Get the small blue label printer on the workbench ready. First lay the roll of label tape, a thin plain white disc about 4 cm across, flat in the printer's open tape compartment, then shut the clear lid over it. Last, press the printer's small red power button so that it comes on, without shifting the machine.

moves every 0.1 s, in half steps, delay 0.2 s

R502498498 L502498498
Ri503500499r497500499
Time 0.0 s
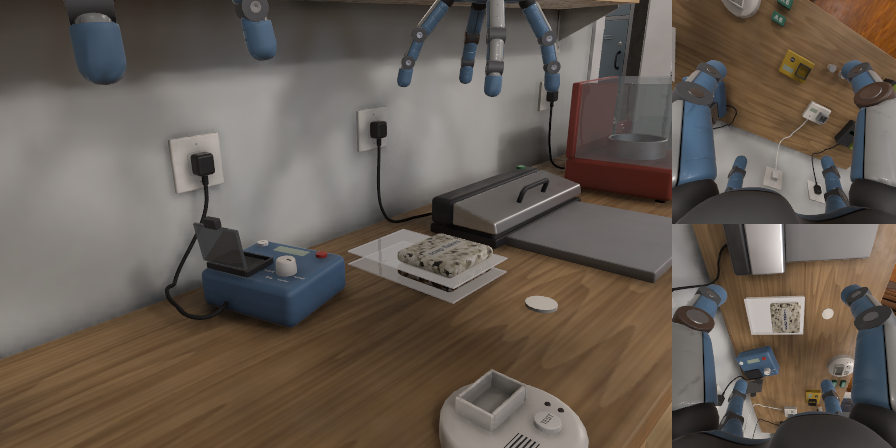C519 R553515452493600501493501400195t500390679i609500679m500609679r391500679e661457432 L462500338501600503541502409195t500610679i610500679m500390679r390500679e461441231

Ri513500494r487500494
Ri523500489r477500489
Ri526500486r474500486
Ri522500486r478500486
Ri516500488r484500488
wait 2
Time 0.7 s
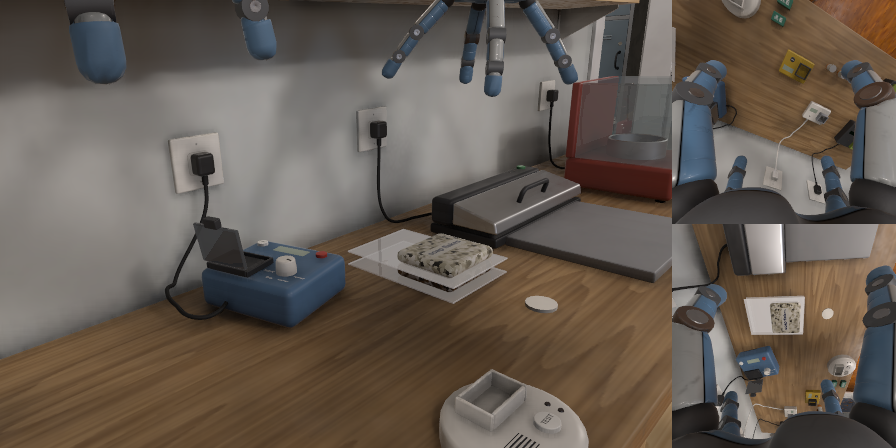C519 R553515452493600501493501400195t500390679i636500665m500609679r364500665e661457432 L462500338501600503541502409195t500610679i610500679m500390679r390500679e461441231

R502500498t500501500
R506504492500506504500t500506500m500494500
R511510484498516508500t500511500m500489500
R521522471499528512500t500512500m500489500
R526532459497540518500t500509500m500489500
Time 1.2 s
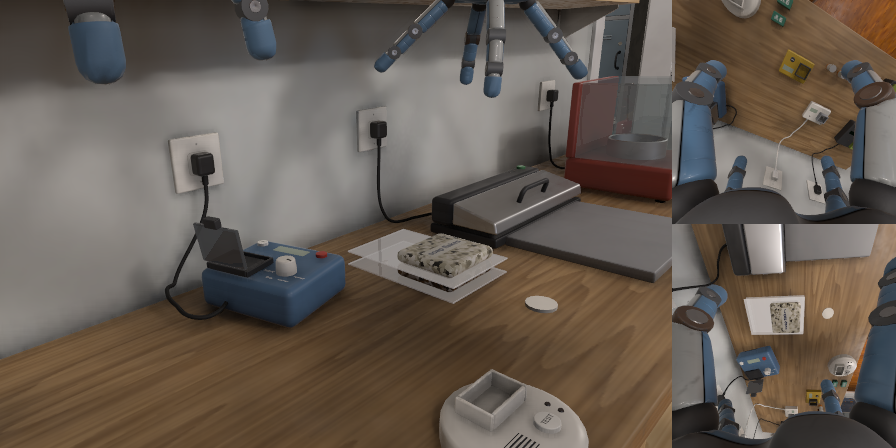C519 R554516451491600501489500401192t500394679i646500658m500606679r354500658e664459432 L461500338501600503541502409195t500610679i610500679m500390679r390500679e461441231

R532542449495552522500t500506500m500489500e576548493 Le498504510
R536548442495558524500t500505500m500489500
R537550438495558526500t500505500m500489500
R537552438495560526500t500507500m500489500
R535550438495560526500t500507500m500489500
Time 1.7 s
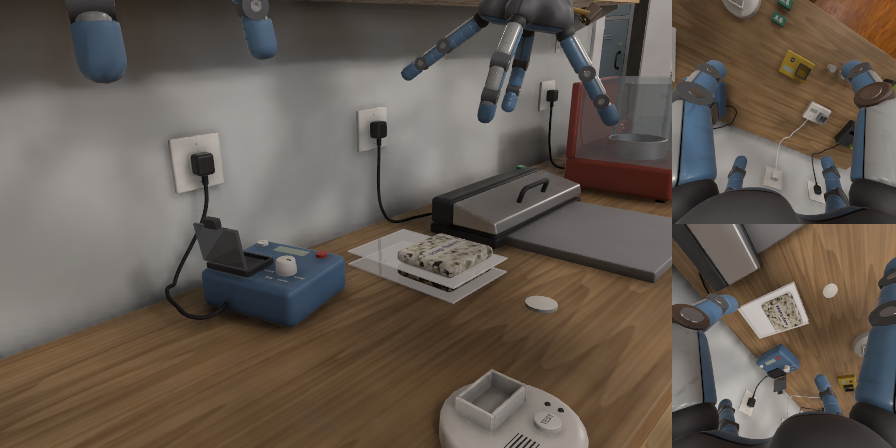C519 R560526441476597506451494413163t500407679i646500658m500590679r354500658e680469430 L462500338501600503541502409195t500610679i610500679m500390679r390500679e461441231

R535552436495560526500t500508500m500489500
R535552436495560526500t500508500m500489500
R535552438495560526500t500508500m500489500
R533550439495560526500t500508500m500488500e530600455
R531550439495558524500t500508500m500488500e516606449
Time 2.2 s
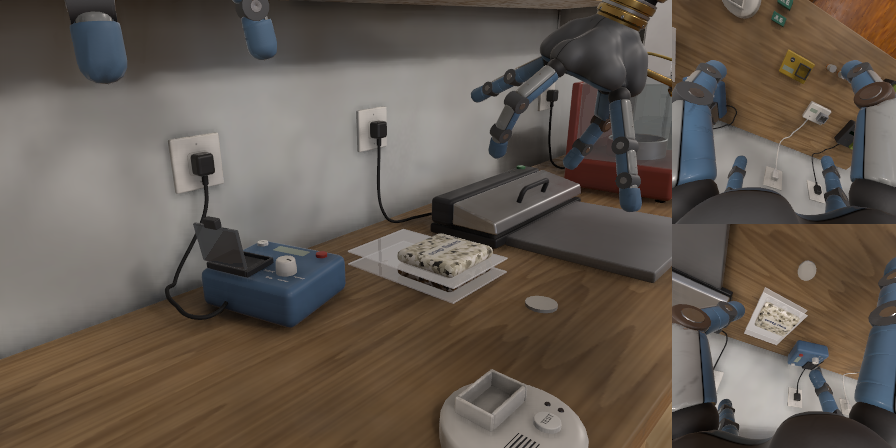C519 R570542423459588524413471459133t500419679i646500658m500572679r354500658e702498418 L462500338501600503541502409195t500610679i610500679m500390679r390500679e461441231

R528552445493554518500t500508500m500488500e498604452
R520554457488548511500t500509500m500487500
R505558478482536495500t500511500m500487500
R492564496473522479500t500512500m500487497
R481570517465512467500t500512500m500487491
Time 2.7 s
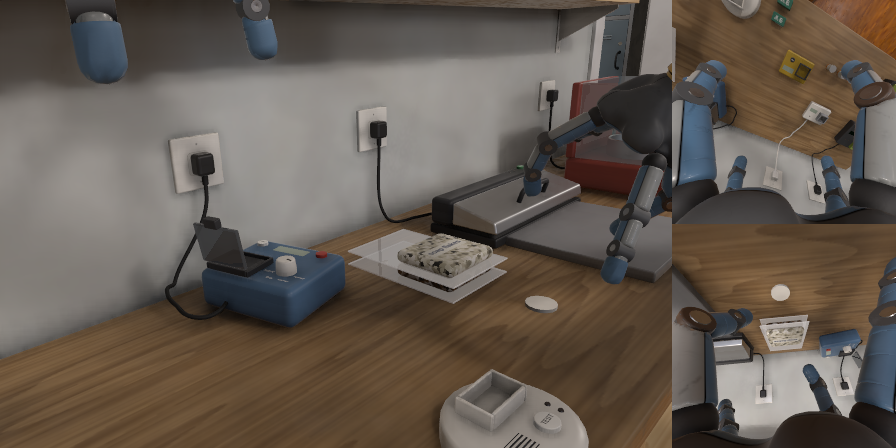C519 R576554410459582539412453505106t500430679i646500658m500556679r354500658e704521407 L462500338501600503541502409195t500610679i610500679m500390679r390500679e461441231

R473568527460504462500t500513499m500488488
R473560527462500462500t500513499m500495493
R479550523469498467500t500513495m500497496
R487534515477500479500t500512491
R492520508486500489500t500507494m500498498
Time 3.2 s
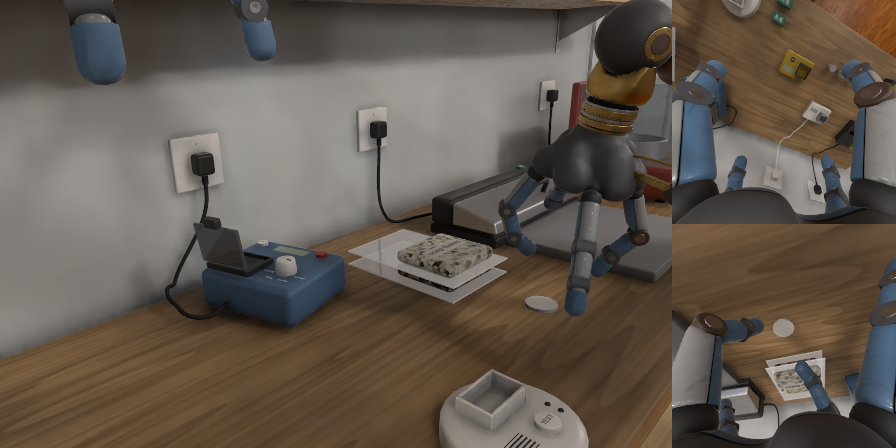C519 R571575414492599510404489525066t500452678i646500658m500538669r354500658e678523414 L461500338501600503541502409195t500610679i610500679m500390679r390500679e461441232

R498508504494500494500t500502503i499500501m500493496r501500501
Rt500499500i500500499m500500499r500500499
Rt500503496m500499500
Rt500506494i498500502m500495498r502500502
Rt500501497i505500496m500502501r495500496
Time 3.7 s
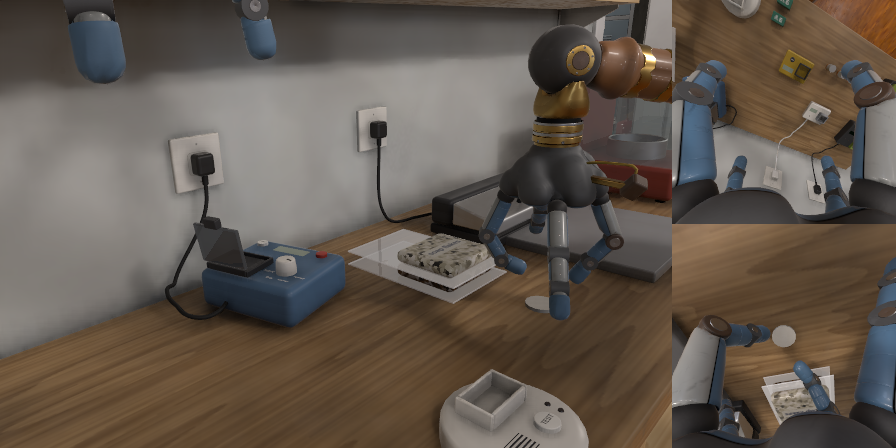C519 R570579415500600500403500526054t500460675i646500658m500533665r354500658e673523415 L462500337501600503541502409195t500610679i610500679m500390679r390500679e461441231

Rt500500497i505500496r495500496
R502498498t500499498
R504498498
R504498498
hold
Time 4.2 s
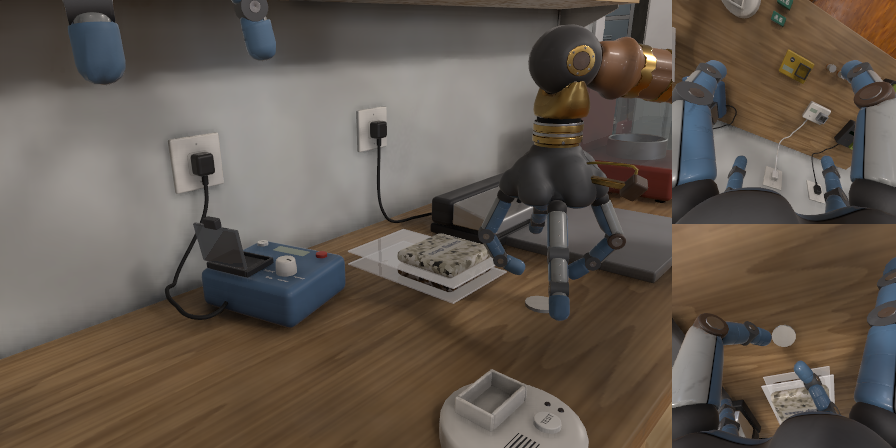C519 R570579415500600500403500526053t500463667i646500658m500536667r354500658e674523415 L461500338501600503541502409195t500610679i610500679m500390679r390500679e461441231

hold
R502506498e496496502
R502516500
R504528500
R504538500
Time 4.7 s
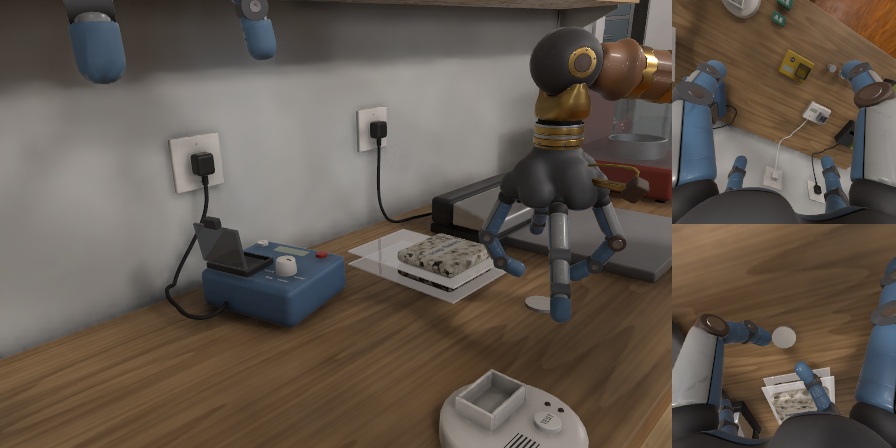C519 R570581415500600500403500526053t500463667i646500657m500536667r354500657e674523415 L461500338501600503541502409195t500610679i610500679m500390679r390500679e461441231

R504536500
R504526500
R502520500
R500518498
R500514498
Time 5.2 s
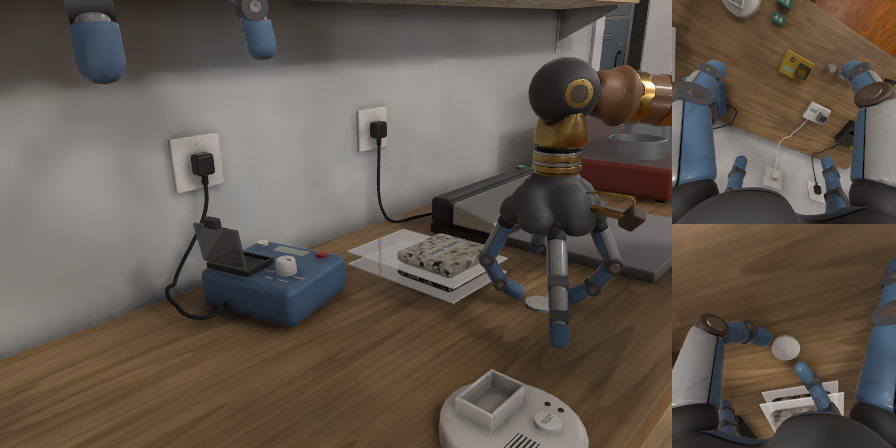C519 R571589416500600500403500526053t500463667i646500657m500536667r354500657e675526413 L462500338501600503541502409195t500610679i610500679m500390679r390500679e461441231

R502508498
hold
hold
R502510500t500502498m500497497
R502516500t500505497m500495497
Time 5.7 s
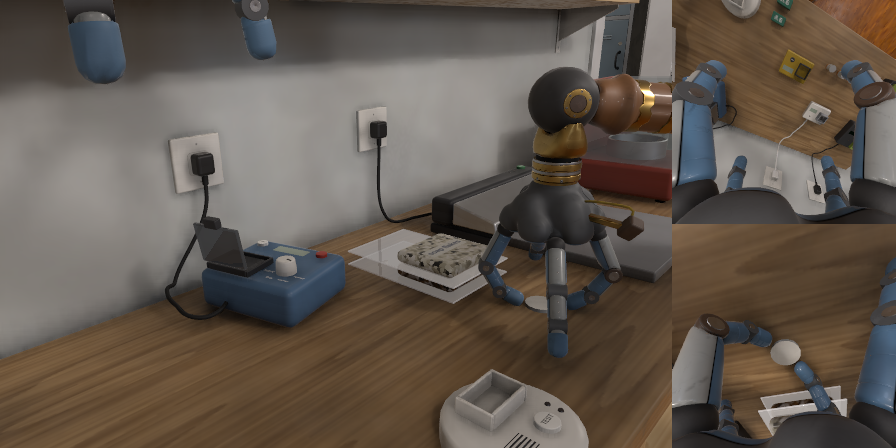C519 R571591415500600500403500526052t500464666i646500657m500536666r354500657e675527412 L462500337501600503541502409195t500610679i610500679m500390679r390500679e461441231

R502516500m500495497
Rm500496499
Rm500496500
Rm500496501
R502506498t500501501
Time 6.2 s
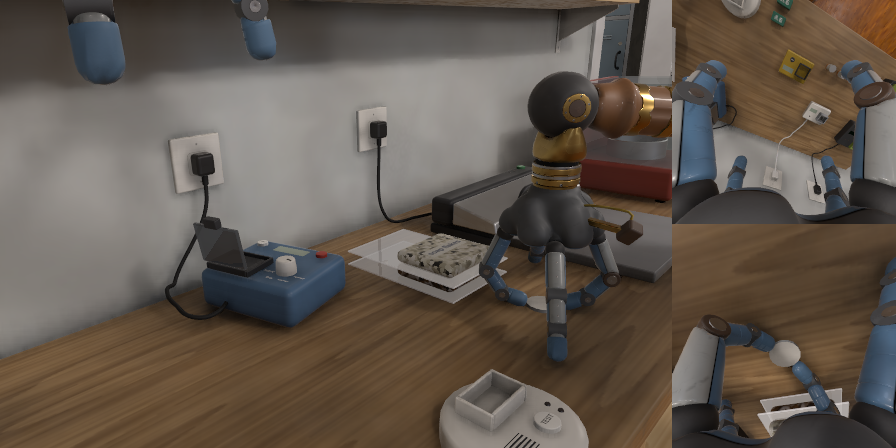C519 R571593416500600500403500526041t500470661i646500657m500531662r354500657e675528412 L461500337501600503541502409195t500610679i610500679m500390679r390500679e461441231

Rt500497502i499500500m500501501r501500500
Rt500500499i497500503m500497499r503500503
Ri493500506r507500506
Rt500502500i493500506m500496499r507500506
hold
R502500498i495500504r505500504
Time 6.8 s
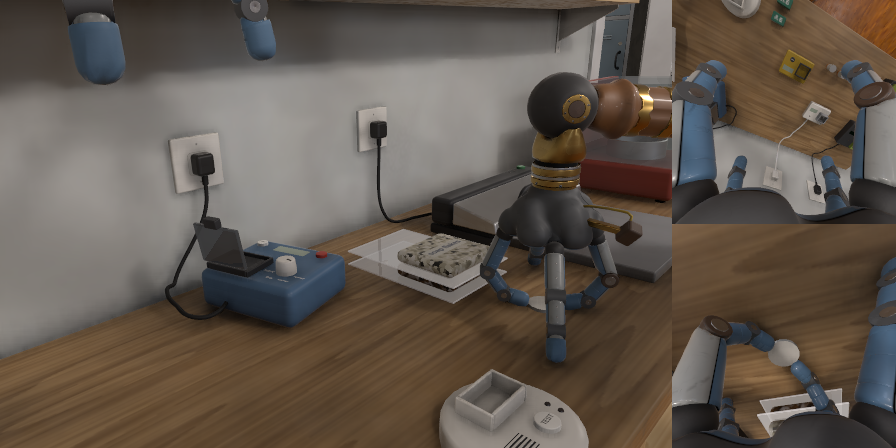C519 R570593416500600500403500526039t500469661i641500662m500527661r359500662e675528412 L461500338501600503541502409195t500610679i610500679m500390679r390500679e461441231

R502496498i494500505r506500505
R502490498
R502482500t500503499i496500503m500497499r504500503e494486510
R502476500i499500500m500496499r501500500
R502472498t500504498i500500499m500495498r501500500
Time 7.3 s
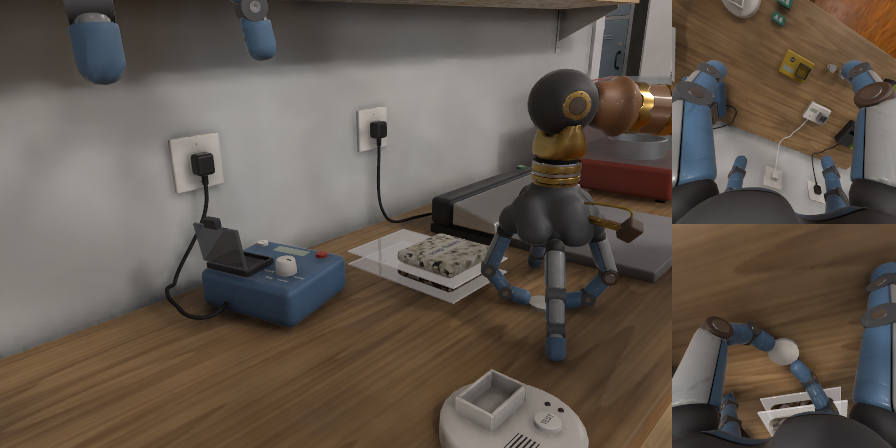C519 R570591415500600500403500526037t500470662i636500666m500527661r363500666e675528412 L461500338501600503541502409195t500610679i610500679m500390679r390500679e461441231

R502468498t500504498i497500502m500494497r504500503
R502466500t500505498i492500505m500492496r508500505
R502470498t500506497r508500505
R502476498i492500505m500491495r506500504
Rt500507496i492500505m500490494r507500504
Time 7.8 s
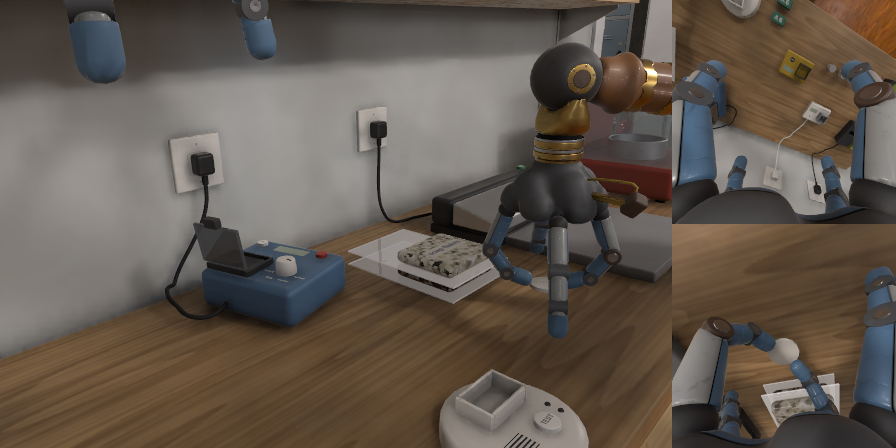C519 R571583416500600500403500526037t500470662i631500669m500527662r370500670e675524414 L462500338501600503541502409195t500610679i610500679m500390679r390500679e461441231

R502496500i491500505r508500504
Rr505500503
Rr505500502
R500498498i497500501r505500502
R496490498504500504500i497500501r503500501
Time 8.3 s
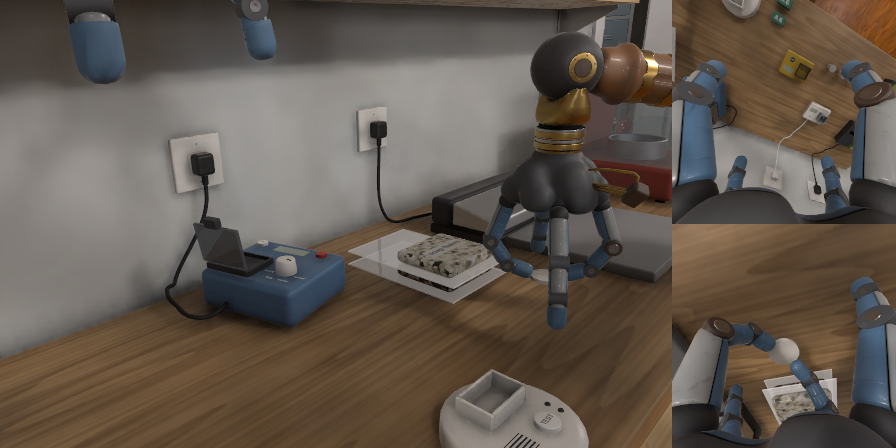C519 R571581416500600500403500526036t500471663i619500676m500527663r379500675e675523415 L461500338501600503541502409195t500610679i610500679m500390679r390500679e461441231

R488478499511502512500i497500501r503500501
R474460497521504521500
R462444494529508531500
R452430492536510539500e510504496
R444424492538510542500e504506496
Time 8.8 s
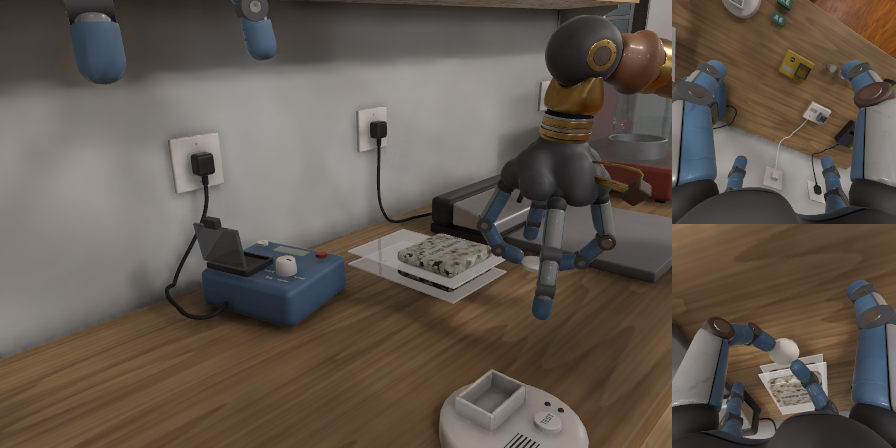C519 R565575416489599512405486527036t500471663i616500677m500527663r384500677e676523415 L462500338501600503541502409195t500610679i610500679m500390679r390500679e461441231

R434432493534510543500
R422446491524510541500
R408464492510512538500
R398482492498512536500e445540478
R392494491489510534500e441540475
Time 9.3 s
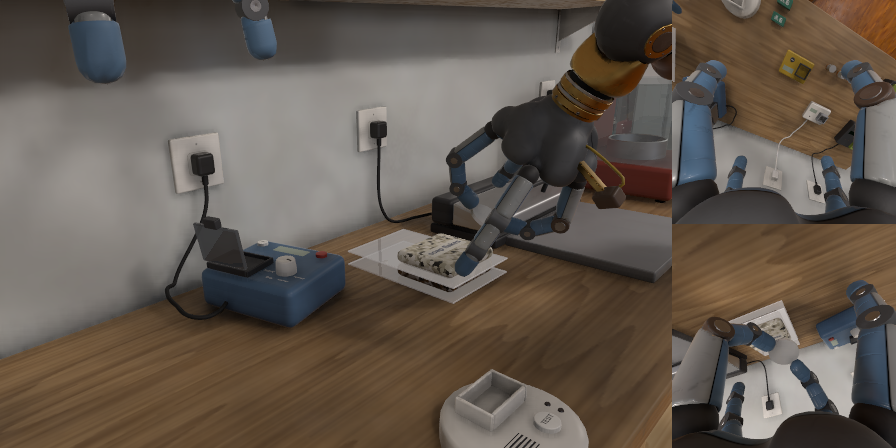C519 R543556415456580541423443529036t500471663i616500677m500527663r385500677e671529411 L462500338501600503541502409195t500610679i610500679m500390679r390500679e461441231

R387498489485510533500e435540473
R390502491483510529500e431534473
R394506495485508525500e431526475
R402510498489506518500e429512483
R408514502490506510500e426498491
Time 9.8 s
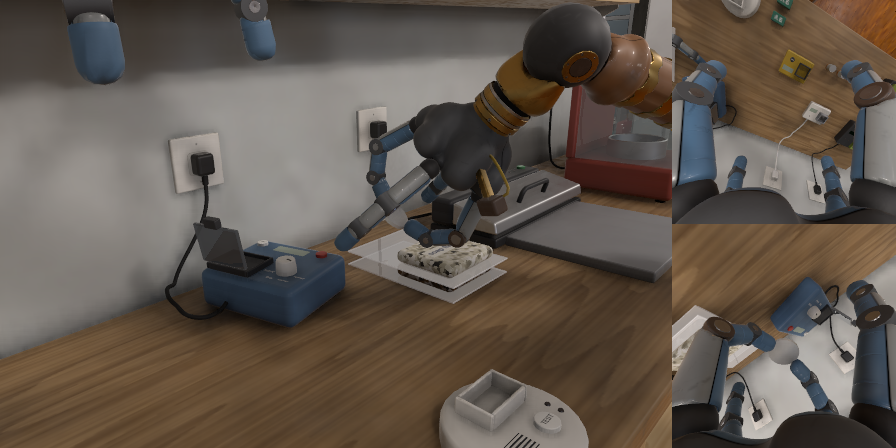C519 R511556414440571536444430544036t500471663i616500677m500527663r385500677e652538406 L461500338501600503541502409195t500610679i610500679m500390679r390500679e461441231

R414516506490504502500e420484497
R420518509492504498500e420476501
R430516509494504496500e428474501
R442512508496502496500e438476497
R460508506e456482496
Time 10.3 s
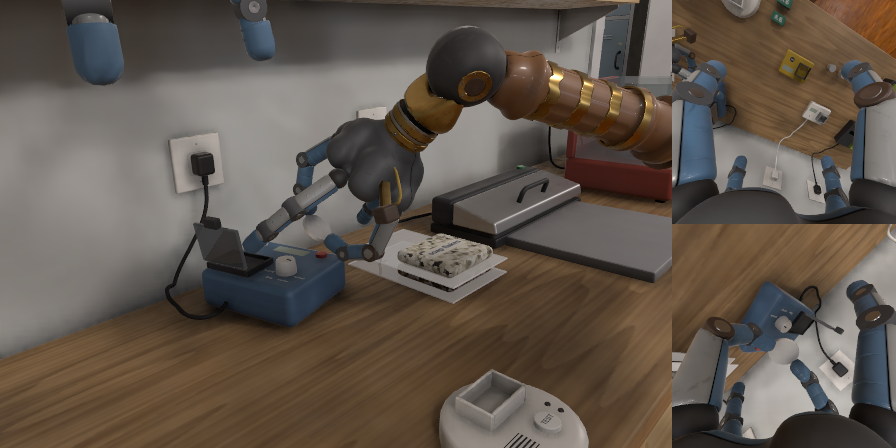C519 R489560416440573533448433552036t500471663i616500677m500527663r385500677e635534405 L461500338501600503541502409195t500610679i610500679m500390679r390500679e461441231

R476506503498500500500
hold
R500498502
hold
hold
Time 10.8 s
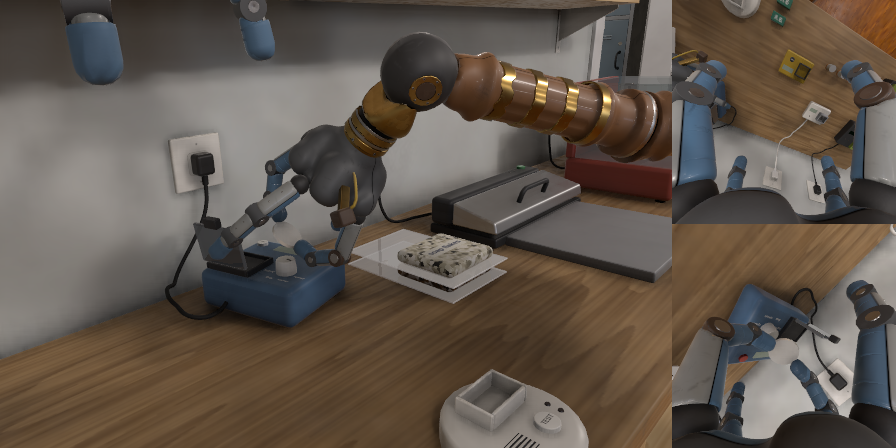C519 R481562417441574532447435554036t500471663i616500677m500527663r385500677e624530405 L461500337501600503541502409195t500610679i610500679m500390679r390500679e461441231

R498500502500500498500
R490500506498502492500
R479498513495502486500
R469500519495502482500
R461498522495502478500
R457498524495504474500
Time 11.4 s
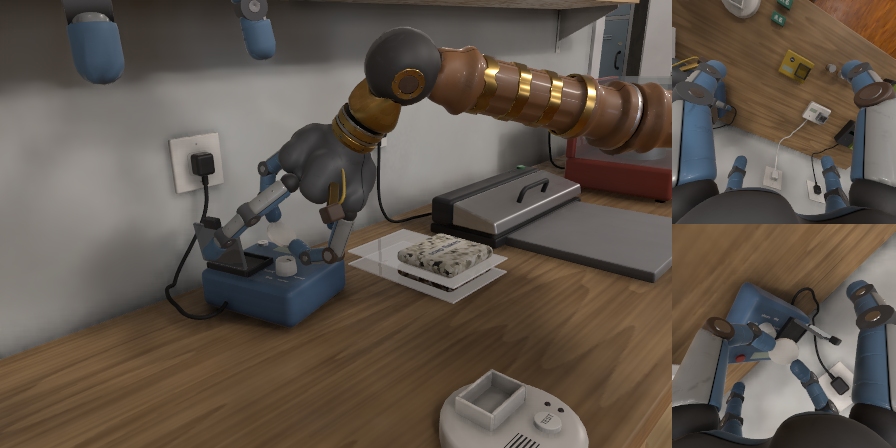C519 R478562418446578531444439556036t500471663i616500677m500527663r385500677e619526405 L461500337501600503541502409195t500610679i610500679m500390679r390500679e461441231

R453496526495504474500
R455496526493504474500e394420466
R461498522493502476500e400422458
R469502517495502478500
R479510513495502480500
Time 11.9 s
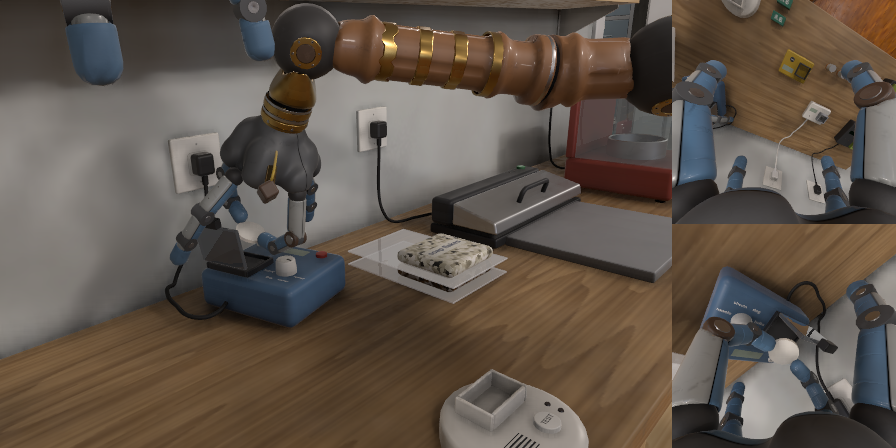C519 R465563426469591527432459561036t500471663i616500677m500527663r385500677e589504399 L461500337501600503541502409195t500610679i610500679m500390679r390500679e461441231

R486518509493502484500
R496522506493502486500
R502520502494502490500
R504516500496500492500
R508512500498500494500
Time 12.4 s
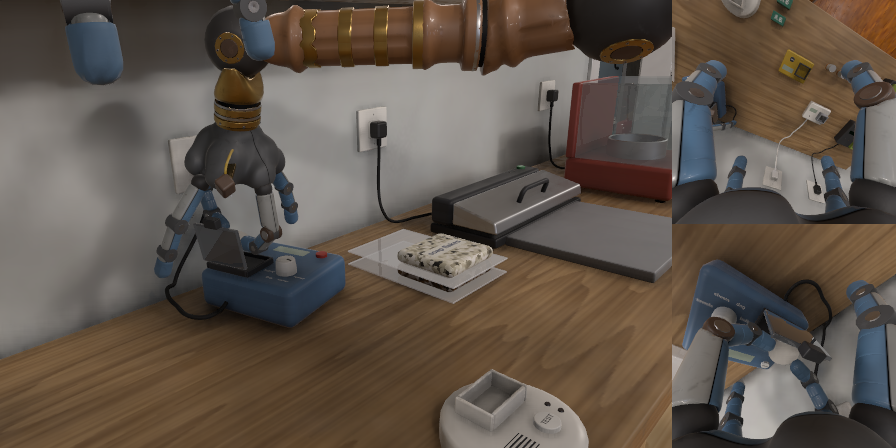C519 R460568429486597520428476565036t500471663i616500677m500527663r385500677e569492383 L461500337501600503541502409195t500610679i610500679m500390679r390500679e461440231

R508502496
R512498495
hold
hold
hold
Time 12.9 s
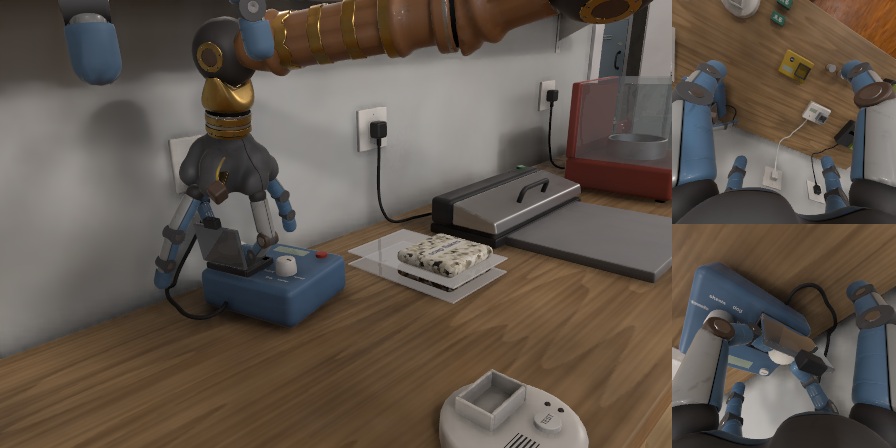C519 R459571429489598518427480565036t500471663i616500677m500527663r385500677e561485372 L461500337501600503541502409195t500610679i610500679m500390679r390500679e461440231

R518500493498500500500
R520504491498500498500e494498490
R520506493
R516502495
R516506493
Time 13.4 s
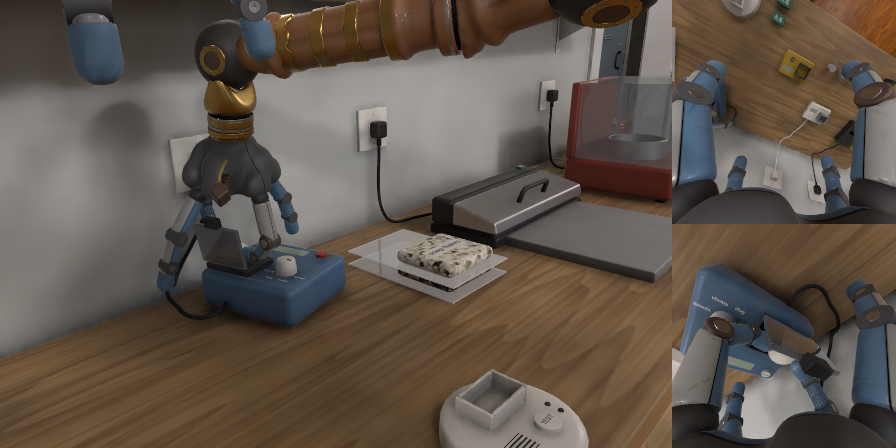C519 R460573429490598517427481566036t500471663i616500677m500527663r385500677e561486372 L461500338501600503541502409195t500610679i610500679m500390679r390500679e461441231

R516504493e493502486
R516500493e489498484
R514500493m501489494e496502492
Re500506500
hold
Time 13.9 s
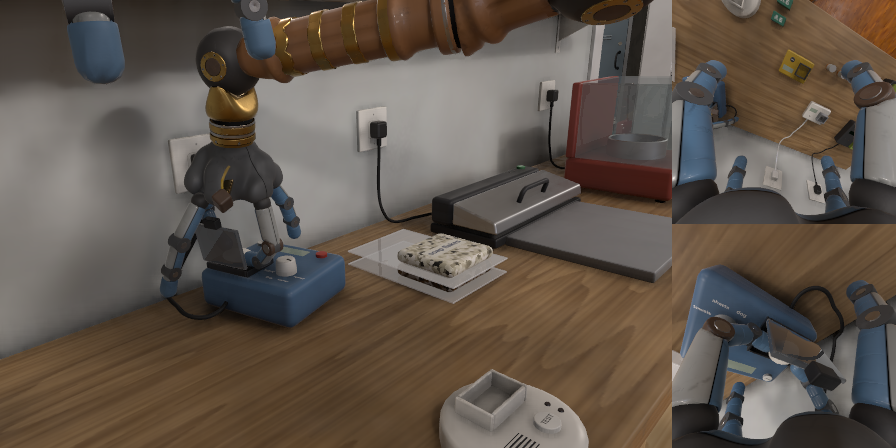C519 R461574429490598517427482566036t500471662i616500677m500528663r385500677e560485369 L461500337501600503541502409195t500610679i610500679m500390679r390500679e461440231

hold
R512498495t500504498m501491494e506508510
R512496495t500501499m500497498e511510520 L504498500
R512494497t500499500m500501500e517514523
R514492497t500499500m500502500e513512521
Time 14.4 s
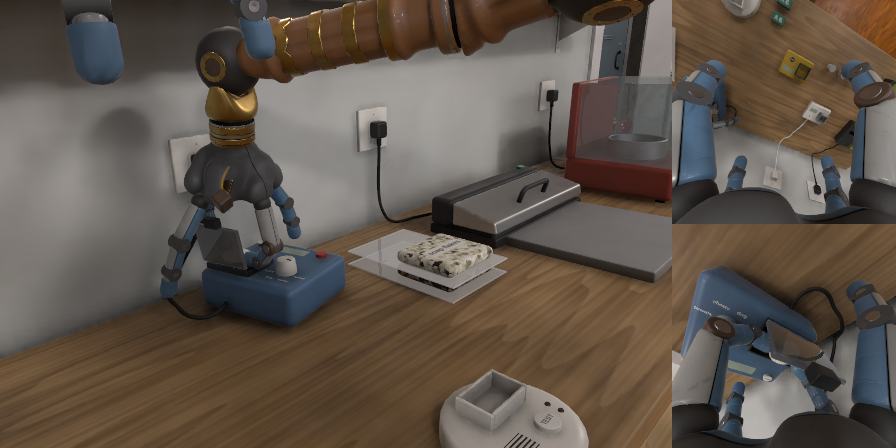C519 R461574429490598517427482566036t500471662i616500677m500528663r385500677e561486372 L461500337501600503541502409195t500610679i610500679m500390679r390500679e461440231

R512492497t500498500m500503500e494496490
R510490496t500495502i510500495m500507501r490500495e476482461
R508484494t500495503i519500489m500507502r483500491e493492486
R510482494500500502500t500497501i520500488r483500491e526514535
R512482501502498506500i519500487m500502501r484500489e549528568
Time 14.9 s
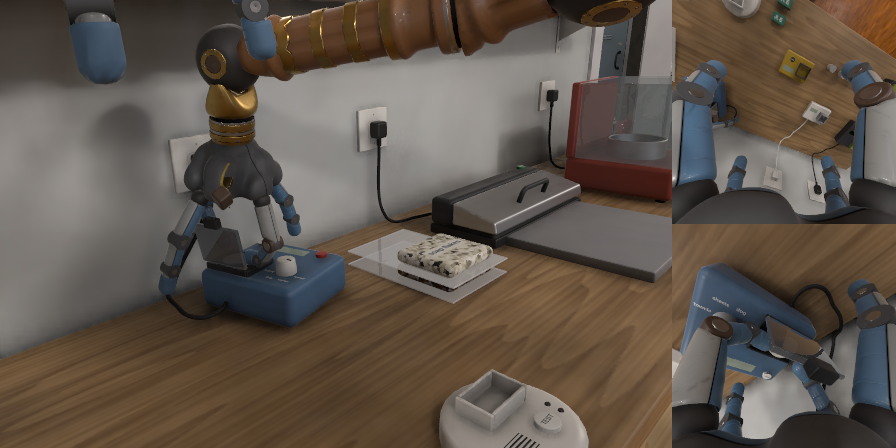C519 R460573429490598517427482566044t500468663i620500675m500532664r380500675e561486371 L461500338501600503541502409195t500610679i610500679m500390679r390500679e461441231

R516480501505498512500t500499500i513500490r486500489e559532578
R516480497505500514500t500499500i508500494r488500491e553526562
R510478496505500514500t500499501i505500496r493500495 L504498498
R506478494507498514500i503500498r496500497
R506468494509498520500 L500498496
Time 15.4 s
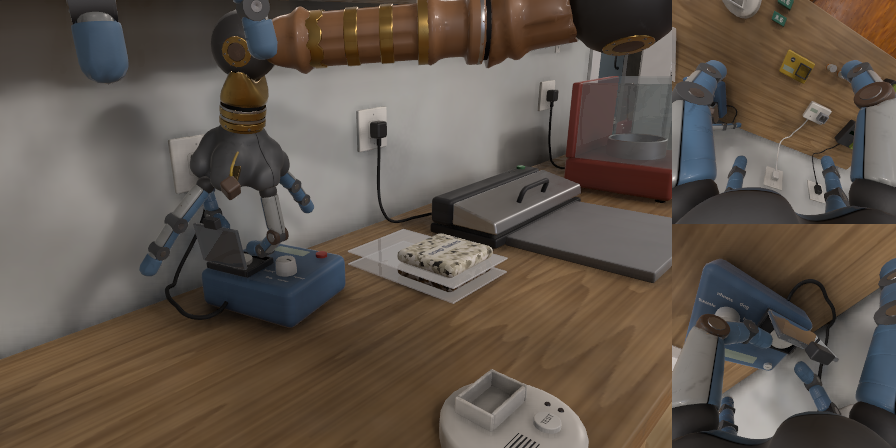C519 R461567429481596522429471564050t500465664i644500659m500535665r355500659e578494393 L462500338501600503541502409195t500610679i610500679m500390679r390500679e461440231

R508462498509498526500
R510458500509498530500
R514448499509496534500
R516428497510496540500e578526547
R514430495508496536500 L504498498
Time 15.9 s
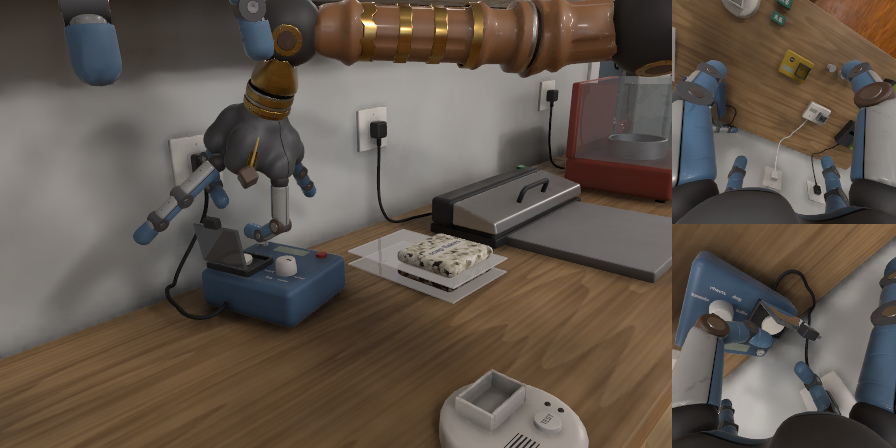C519 R462556428458586530437449559051t500465665i646500658m500535665r354500658e597501406 L461500338501600503541502409195t500610679i610500679m500390679r390500679e461441231

R510448496505496524500
R506472498503498514500 L502498498
hold
R502498500
hold
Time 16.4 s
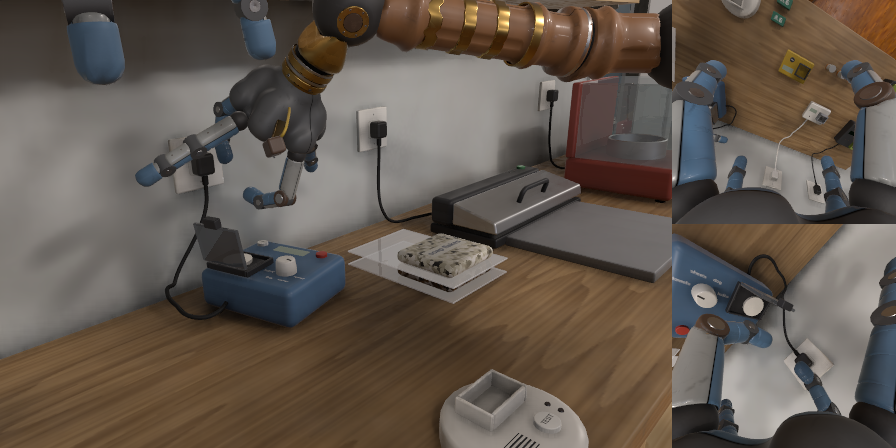C519 R463544428441574533448434555051t500465665i646500658m500535665r354500658e608505412 L461500337501600503541502409195t500610679i610500679m500390679r390500679e461441231

hold
hold
hold
R506498500
hold
